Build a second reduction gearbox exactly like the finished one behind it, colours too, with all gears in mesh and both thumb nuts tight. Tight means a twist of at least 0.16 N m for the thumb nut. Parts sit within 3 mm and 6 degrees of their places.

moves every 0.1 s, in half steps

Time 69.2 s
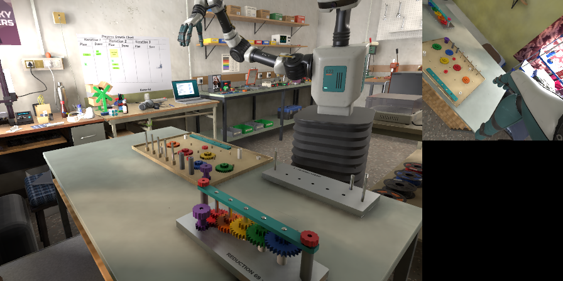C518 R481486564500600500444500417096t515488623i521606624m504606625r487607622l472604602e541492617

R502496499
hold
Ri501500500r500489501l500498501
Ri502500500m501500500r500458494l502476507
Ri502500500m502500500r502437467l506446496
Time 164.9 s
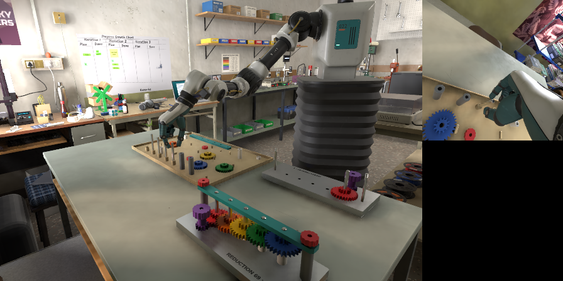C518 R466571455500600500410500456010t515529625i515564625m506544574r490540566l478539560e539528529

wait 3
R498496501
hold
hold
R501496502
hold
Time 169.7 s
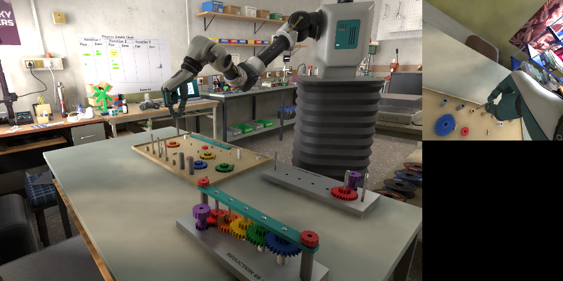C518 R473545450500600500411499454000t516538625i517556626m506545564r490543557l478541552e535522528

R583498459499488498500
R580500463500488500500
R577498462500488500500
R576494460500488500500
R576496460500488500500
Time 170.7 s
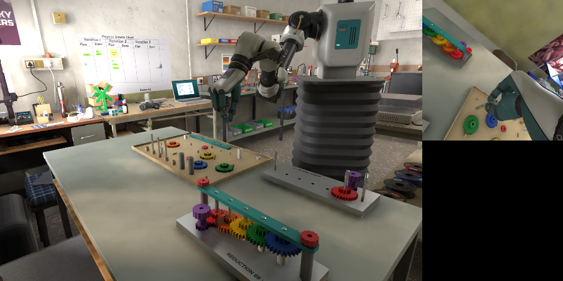C518 R513545429500600500423500436000t516538625i517556626m506545564r490543557l478541552e559534511

R582496462500488500500
R580496463499488498500
R581496460499488498500
R579498461500488500500
R581498460500488500500
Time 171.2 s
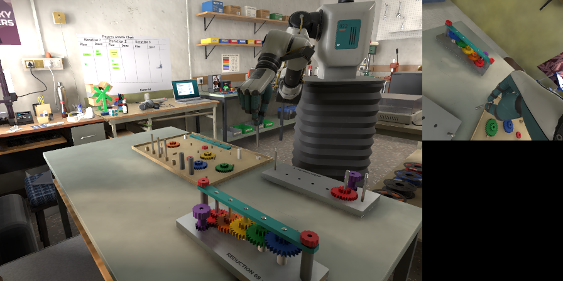C518 R533545419500600500430500428000t516538625i517556626m506545564r490543557l478541552e575535502

R583498459500488500500
R581496460500488500500
R583498459500486500500
R580498458498488501500
R581498460498488501500
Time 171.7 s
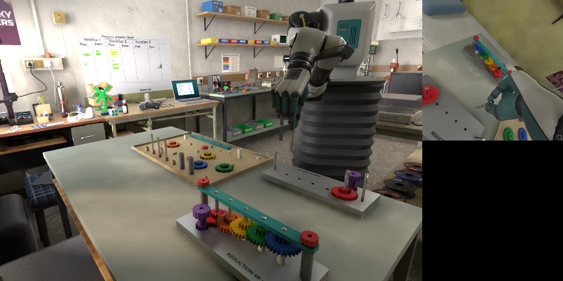C518 R553545408500600500439500421000t516538625i517556626m506545564r490543557l478541552e591533494

R582498462500488500500
R582500462500488500500
R574516465
R563534470
R541552483
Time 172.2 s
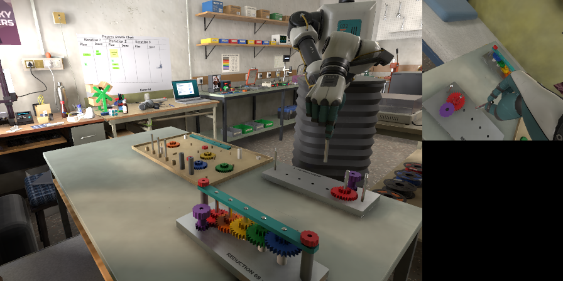C518 R571550398500600500444500417000t516538625i517556626m506545564r490543557l478541552e604529491

R521564493
R507562501t501508497i501491496
R503550501i501491497
R502534499i501492497
R503520501
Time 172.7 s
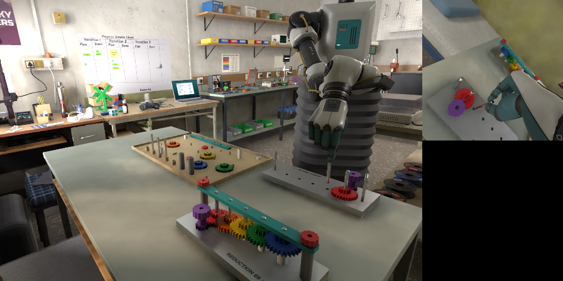C518 R572564398500600500444500417000t516538624i516555626m506545564r490543557l478541552e605532494

R503506501
hold
hold
hold
R503498503498498501500
R505500502
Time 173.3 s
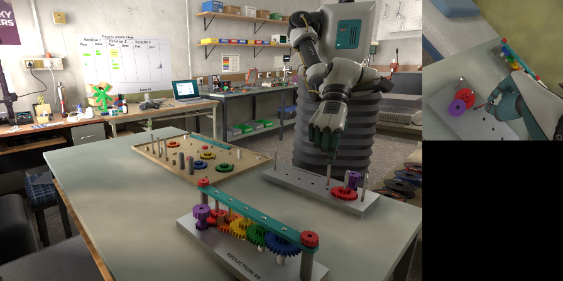C518 R572565398500600499444500417000t516538624i516555626m506545564r490543557l478541552e605532494

R508502503497500503500
R507502501496500506500
R505504502
R503502503499500503500
hold
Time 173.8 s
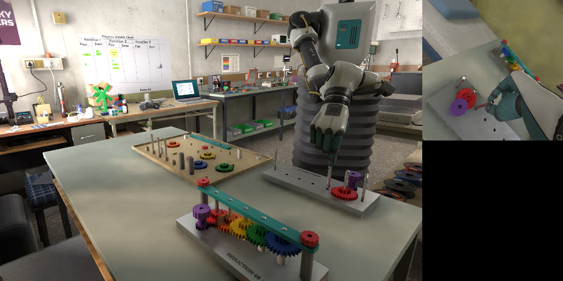C518 R573566398497600498444496417000t516538624i516555626m506545564r490543557l478541552e607533496

R503498501
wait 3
R501496502
hold
hold
R501498502
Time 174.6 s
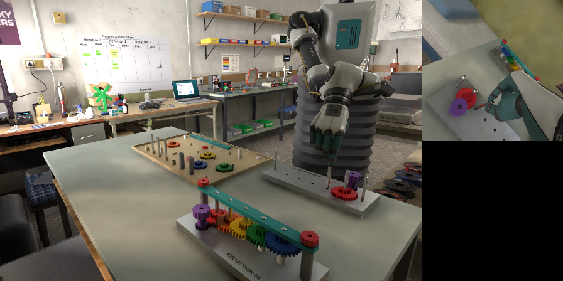C518 R573566398497600497444496417000t516538624i516555626m506545564r490543557l478541552e607533496

R501500502
R501502502
R503502503
R503502503
R503502503
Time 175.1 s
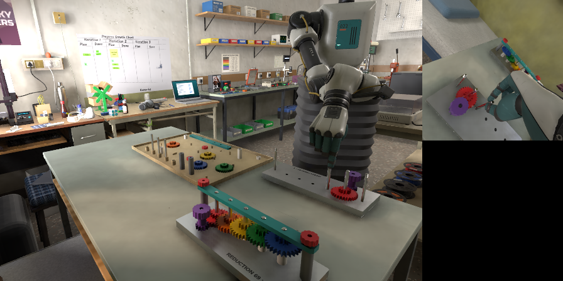C518 R573568398497600497444496417000t516538624i516555626m506545564r490543557l478541552e607534496

R501502502
R501504502
R503504501
R503504501
R503502501
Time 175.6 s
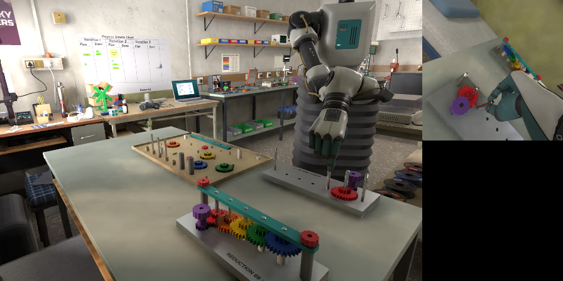C518 R573570398497600498444496417000t516538624i516555626m506545564r490543557l478541552e606534496

R503502503
R503502503
R503502503
R503502501
hold
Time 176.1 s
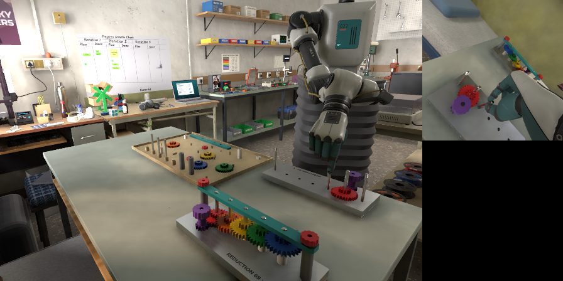C518 R573571398497600497444496417000t516538624i516555626m506545564r490543557l478541552e606534497

R501500502
hold
hold
Rt501509497i501490496l500500499
Rt501511497i502488496m500500499
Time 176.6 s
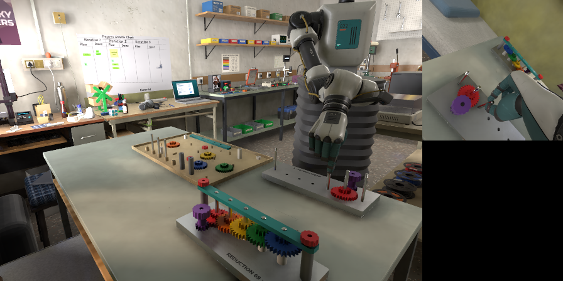C518 R573571398497600497444496417000t516538624i516555625m506545564r490543556l478541551e606534497

Rt501513496i502487495
Rt501510497i502490497
Rt500503499i500497499
Rt500499500i500501500m500500501
Rt500496500i499503500
Rt500495500i499505500
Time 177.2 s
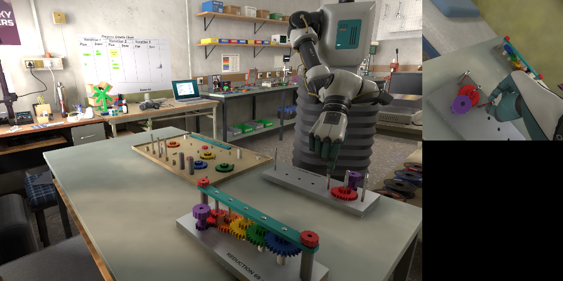C518 R573571398497600498444496417001t515536624i516557626m506545564r490543556l478541551e606534497

R503498501t500489499i499511499m500498503r500498503l501498502
Rt500492500i499509500m500499503r500499503l501498505
Rt500495500m500497505r500498507l501499504
Ri500501500m500498505l500500503
Rr500500504l500500502
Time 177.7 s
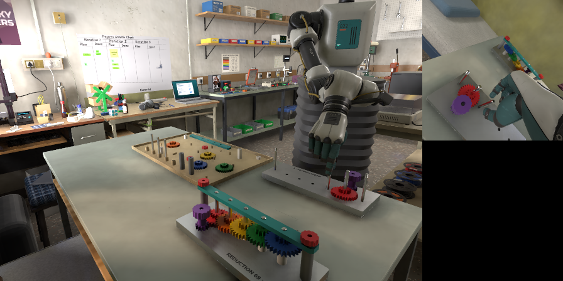C518 R573571398497600498444496417012t515527624i515567625m506542570r490541563l478540556e606534497

Rr500500502
Rm500500502r500500502l500500502
Rm500501502
R501490502l500500502
R501482502
R501472502m500501501
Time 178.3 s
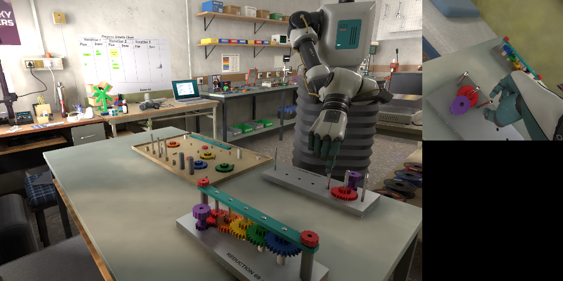C518 R573570398497600498444496417012t515527624i515566625m506543573r490541566l478539559e606534497

R503466503m500501501l501500501
R503468501m500501501
R503476501
hold
R503492501
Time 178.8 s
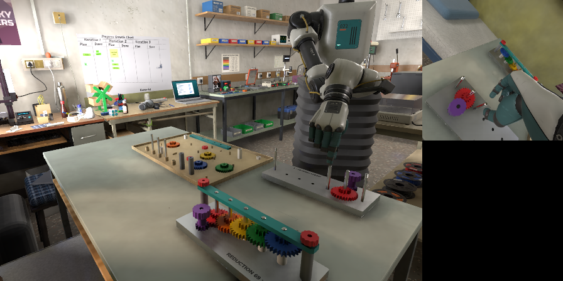C518 R573565398497600497444496417013t515527624i515566625m507543574r490541566l479539560e607533496

hold
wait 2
R503492501
R503484501
R499470509
R496462521500502500500
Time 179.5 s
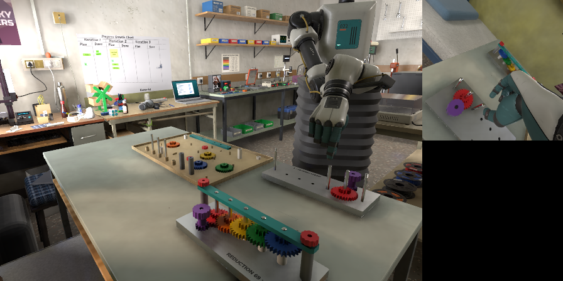C518 R573561399497600497444496417013t515527624i515566625m507543574r490541566l479539560e607533495

R486470545500506500500
R475484566500508500500
R468494580502510499500
R464496582502510499500
R461498579502510499500
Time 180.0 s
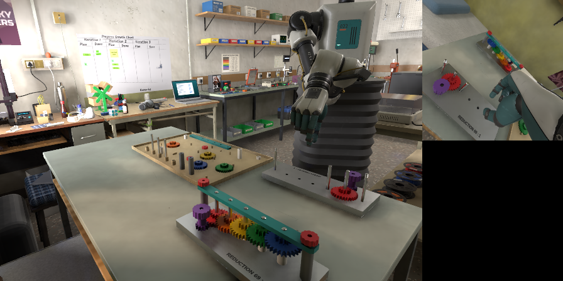C518 R565558416498600498438497422013t515527624i515566625m507543574r490541566l479539560e607540505

R458498578502510499500
R457496578502510499500
R457496578502510499500
R457494578502510499500
R460492577502510499500
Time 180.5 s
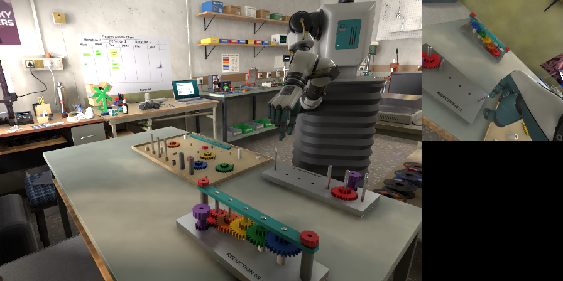C518 R554558436498600498431498427013t515527624i515566625m507543574r490541566l479539560e599548518

R460494577501510497500
R461500579501510497500
R463512578502510499500
R468526574502510499500
R474544563502510499500
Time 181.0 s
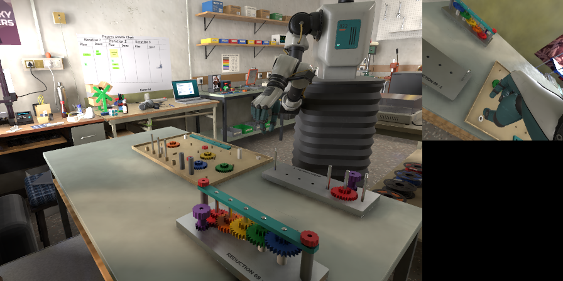C518 R544562456500600499425499434013t515527624i515566625m507543574r490541566l479539560e587553535

R481556549502508499500
R488556533
R493548520
R496532510
R496518506
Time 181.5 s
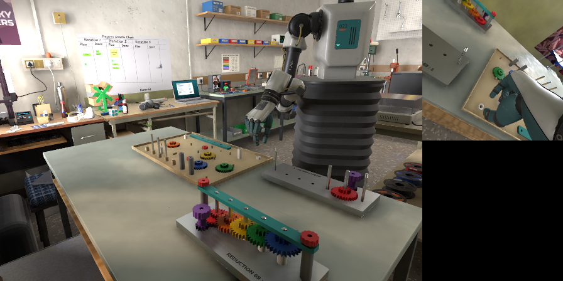C518 R541574462500600500423500436013t515527624i515566625m507543574r490541566l479539560e582554550

hold
R501500502
hold
hold
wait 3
R503498497
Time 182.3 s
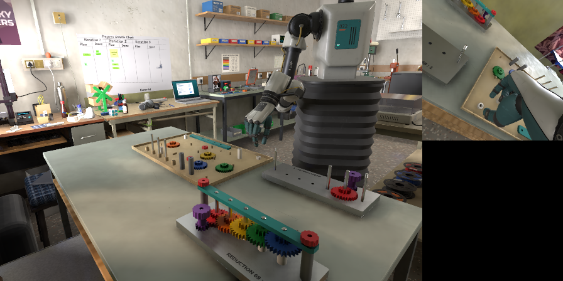C518 R541574463500600500423500436013t515527624i515566625m507543574r490541566l479539560e582554551

hold
hold
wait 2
Rt500496501i500506502m499500505
Rt500484502i501517502m499504521
R502498499t500471501i504529501m498525542
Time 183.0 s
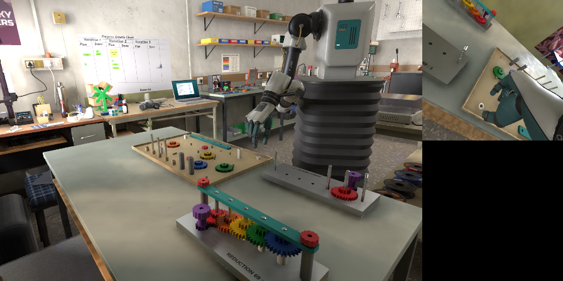C518 R541575463500600500423500436028t515518626i516578627m506544588r490541566l479539560e582554550

Rt500467498i507531498m499549545
Rt500475496i506522496m500556528
Rt500487497i505511497m502535508
Rm502519500
hold
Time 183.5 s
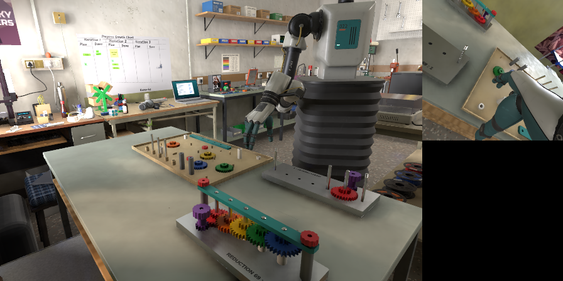C518 R541575462500600500423500436096t515488623i524606624m506603625r490541566l479539560e582554550

hold
Rt500507502i500490502m500492500
R502496499500498500500t500512502i500483502m500489500
R502496499500496500500t500513501i500485501m500489500
R502498499500494500500t500511500i500490500m500489500
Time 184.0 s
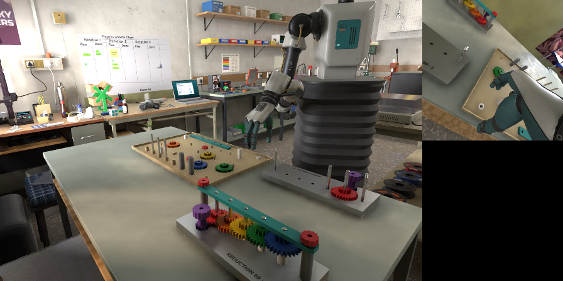C518 R541574462500600500425500434077t515500625i524590626m506594626r490541566l479539560e582554550

R503500501500492500500t500509500i500490500m500488500
R503498501500490500500t500511500i500489500m500488500
R502498499500486500500t500511500i500490500m500488500
R502500499500484500500t500509500i500488500m500488500
R502502499500484500500t500509500i500488500m500488500
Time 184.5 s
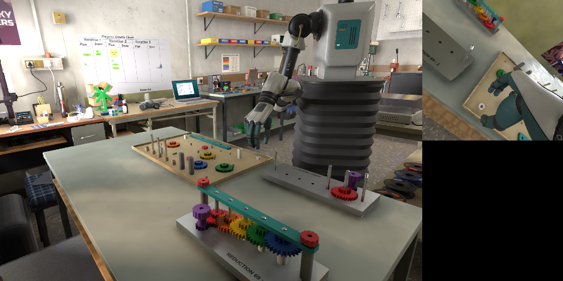C518 R541575462500600500433500426044t515515625i524573626m506575626r490541566l479539560e579553553

R502502499500482500500t500510500i500493500
R502502499498480501500t500510500i500495500m500494500
R502502499498480501500t500501499i500497499m500498499
R501502502500482500500t500506498i499494498m500494498r500500499l500500499
R501502502500482500500t500503499i500498499m500498499r500499500l500499500
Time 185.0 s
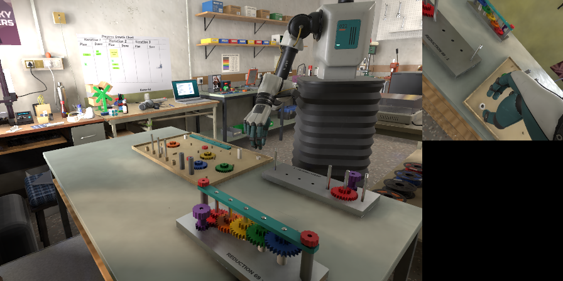C518 R541576463500600500446500416025t515525624i523564624m506566624r490541565l479539559e573551557

R500502500500480500500t501510498i500497499m500496499r500500499l500500499
R500502500500480500500t501513497i500496499m500495499r500500497l500500497
R500502500500482500500t501514496i499494498m500494498l501500497
R502500499500482500500t499496501i500503501m500502501r500500502l500500501
R501500497500480500500t499490503i501506502m500506502r500500502l500500502
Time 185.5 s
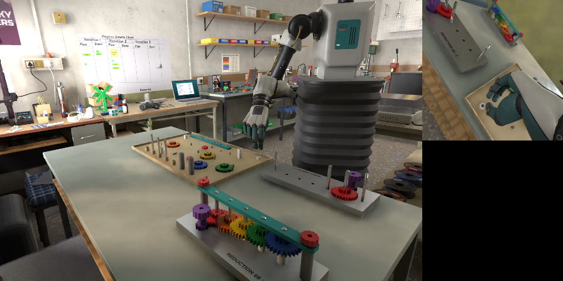C518 R541577463500600500461500408012t516535622i523562624m506562624r491540564l479539558e566549561

R501500497500480500500l500500502
R502502499500482500500i500503501r500500501l500500501
R502502499500482500500
R500502500500480500500
R502502499500480500500
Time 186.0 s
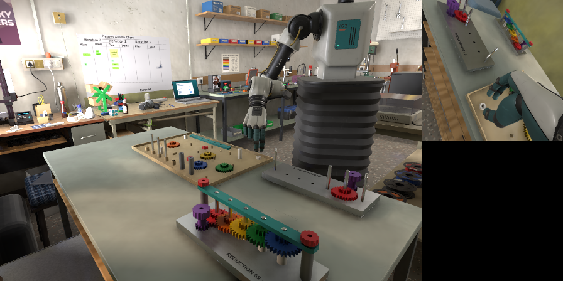C518 R540578462500600500478500403024t515527624i523566626m506567625r490540566l479539559e560545563

R502502499500482500500
R502502499499482498500
R502502499499480498500
R504502498500480500500
R504502498500480500500
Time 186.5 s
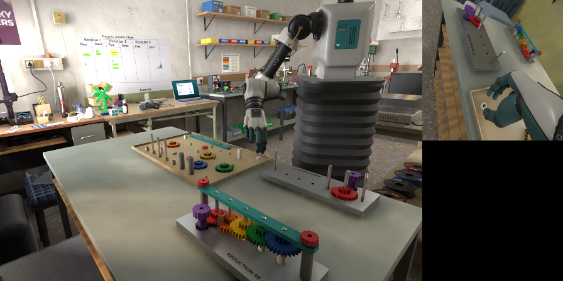C518 R541580462500600500494500400024t515527624i523566626m506567625r490540566l479539559e554542565

R502500499500482500500
R500500500500480500500
R502502499500480500500
R500502500500480500500
R502502499500482500500
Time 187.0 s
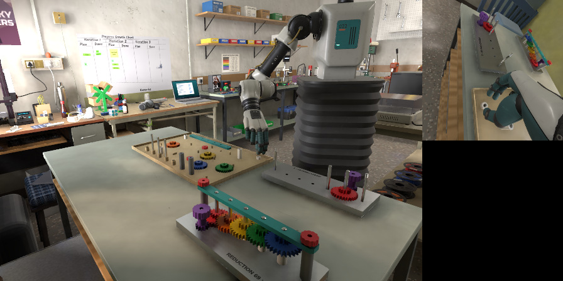C518 R540581463500600500512500401024t515527624i523566626m506567625r490540566l479539559e549538565

R500502500500484500500
R502502499500488500500
R502502499
R502500499500498500500
R502502499
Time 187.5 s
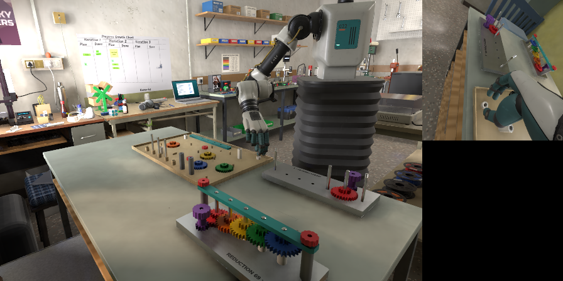C518 R540582463500600500519500402024t515527624i523566626m506567625r490540566l479539559e547537564

hold
R504502498
R502502499
R502502499
R500502500
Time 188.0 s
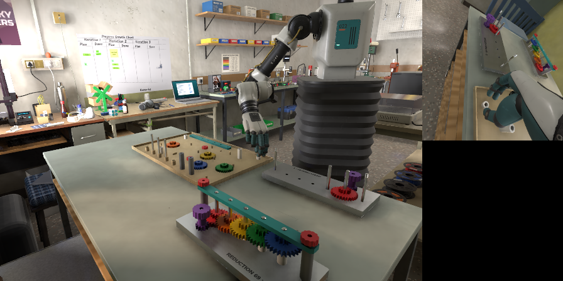C518 R540583462500600500519500402024t515527624i523566626m506567625r490540566l479539559e548538564

R502502499
R503504501
hold
hold
R502500499
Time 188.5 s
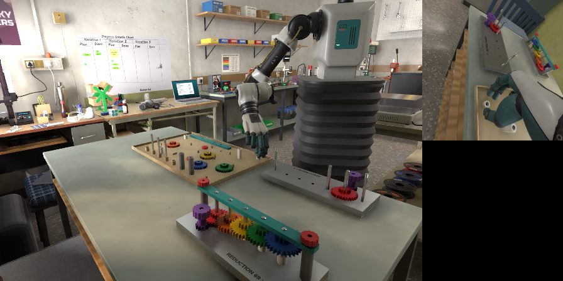C518 R540584463500600500519500402024t515527624i523566626m506567625r490540566l479539559e549538564

hold
R502502499
R502502499
R502502499
R502500499
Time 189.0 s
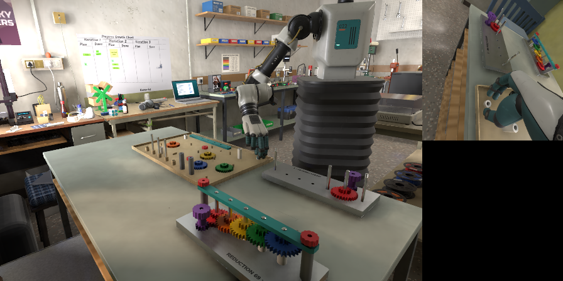C518 R540585463500600500519500402024t515527624i523566626m506567625r490540566l479539559e549539564

R504500498
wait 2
R502498499
hold
R502500499
hold
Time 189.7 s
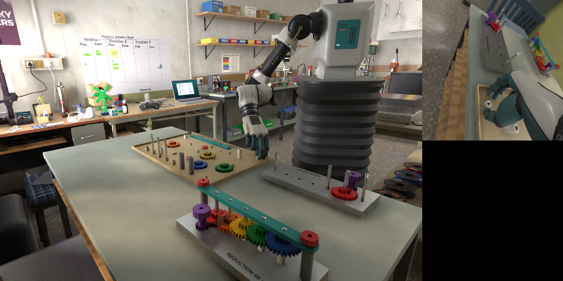C518 R540586463500600500519500402024t515527624i523566626m506567625r490540566l479539559e550539564

R502498499
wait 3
R500500500
R501502502
R501502502
R501502502
R503504501
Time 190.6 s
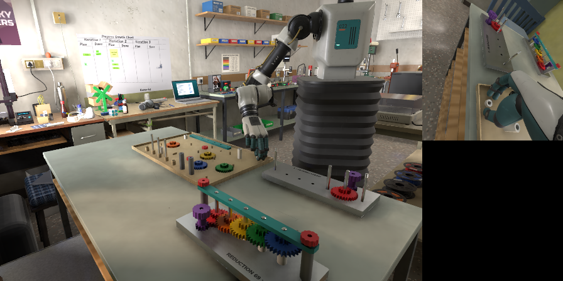C518 R540586463500600500519500402024t515527624i523566626m506567625r490540566l479539559e550539564

R503504501
R502504499
R502498499
hold
hold
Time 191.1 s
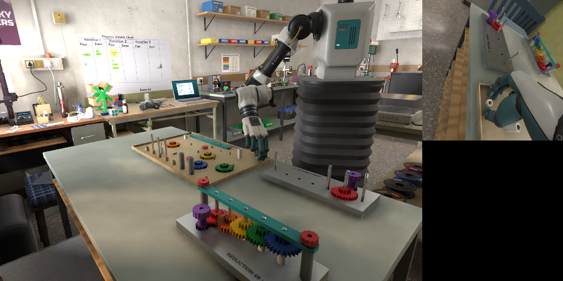C518 R540587463500600500519500402024t515527624i523566626m506567625r490540566l479539559e550539564

hold
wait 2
Rt500504500i500495500m500495500
hold
Ri500494500m500495500
Rt500503500i500494500m500495500
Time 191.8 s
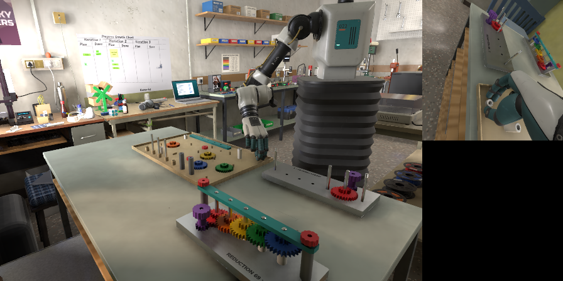C518 R540587463500600500519500402015t515531624i524561626m506561625r490540566l479539559e550539564

Rt500503500i500494500m500495500
R501498502i500494499m500495500
Ri500493500m500495500
Ri500498499m500499499
Rt501508498i499497498m500498498r500500499l500500499
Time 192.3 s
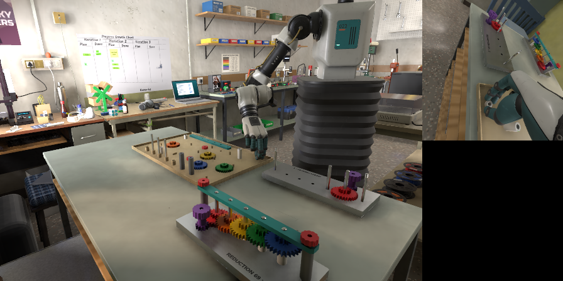C518 R540587463500600500519500402010t515531625i524555626m506557625r490540566l479539559e550539564

Rt501514496i498496497m500496497r500500497l500500497
Rt501515495i498494497m499494497l501500497
Ri499493498r500500497
Rt501513496r500500497l501501498
Rl500500498
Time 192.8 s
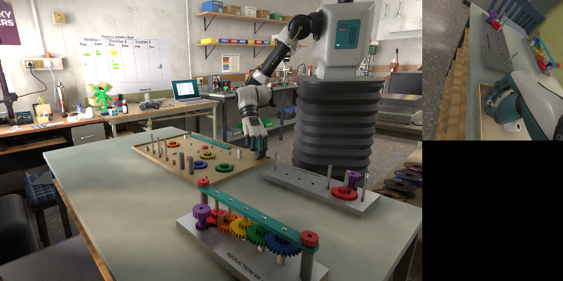C518 R540587463500600500519500402005t516535623i524553625m506557625r491540561l479540556e550539564

Rm500493497r499500497l500500498
Ri499497499m500492497r499500497l500500498
hold
Rt499511497r500501498l500501498
hold
hold
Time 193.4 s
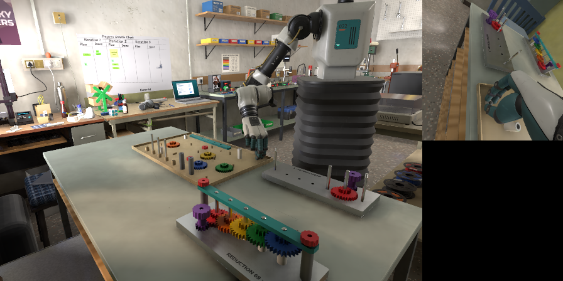C518 R540587463500600500519500402005t516535624i523553625m506557625r490541558l479540552e550539564

R502494499t499511496r500501498l500501499
R503490501
R504480500
R504472500t498511496r500502499
R504458498
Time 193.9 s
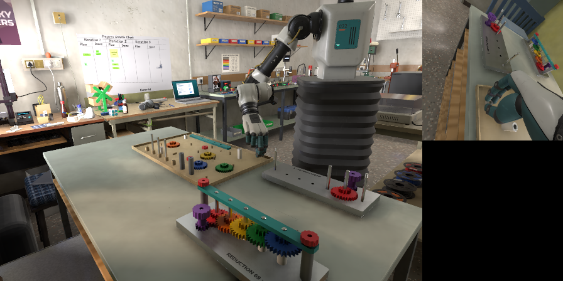C518 R540583463500600500519500402005t516536624i523553625m506557625r490542556l478541551e548538565

R501450497
R501440497500504500500
R503436497500510500500
R509434490500516500500t498508497i499498499
R511434480500520500500t498506498i500499500m500493497
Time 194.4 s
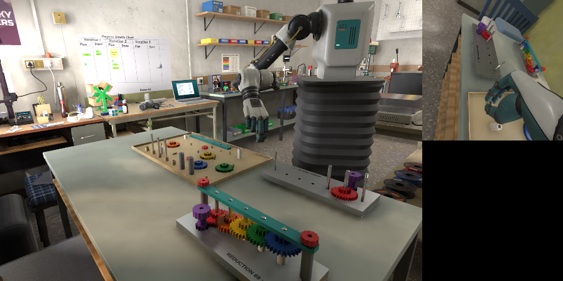C518 R541569462500600500513500401005t516535624i523553625m506557625r490543556l478541551e541531565

R519442466500520500500
R525454455500522500500
R529470445500522500500t498508497
R532482437500522500500
R533490434501520502500t499510497i499499499m500492496
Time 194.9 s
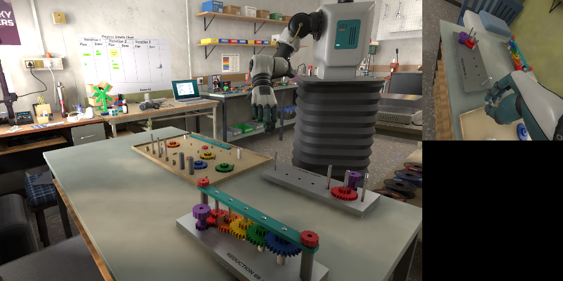C518 R546559451501600499493499400005t515535623i524553625m506557625r490543556l478541551e558545546

R532494435501520502500t499511497i499498499
R532498437501522502500m500491496
R533500439500522500500t499509497i500499499m500492496
R535498438500522500500t499511496i500498499
R535496438501522502500t499509497i500499500
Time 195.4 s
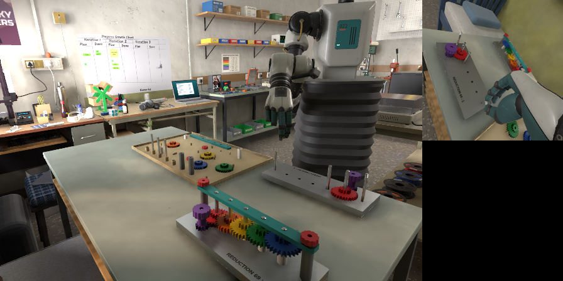C518 R554559434501600500475500403005t515535624i523553624m507557625r490543556l478541551e583549523

R533494439501520502500t499511497
R532494437499520503500t499511496i499498499m499491495
R533496439498522501500t499507498i499500500m499493497
R536498440498522501500t499508497m499492496
R536498440500522500500t499507498
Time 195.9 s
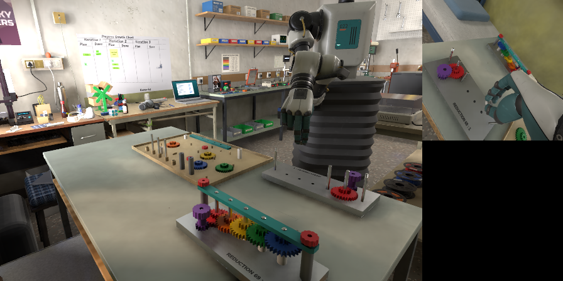C518 R562559418501600500457500410006t515535624i523554625m506558625r490543556l478541551e598543507

R533500439501520502500i500499499
R533498439499518503500m500493497
R535498442498514501500
R532502452498510501500
R527510461500504500500i500500501
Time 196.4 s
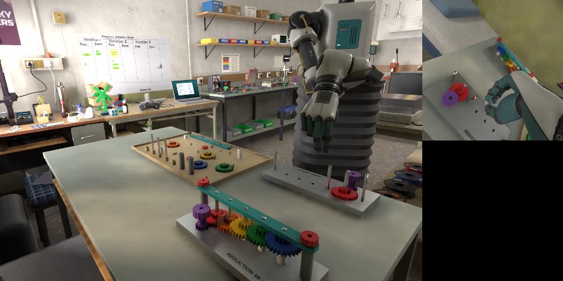C518 R570559403500600500444500417006t515535624i523553624m506557625r490543556l478541551e605534496

R517516473
R509520485t499508497i500499500m499492496
R505518496
R503512501
hold
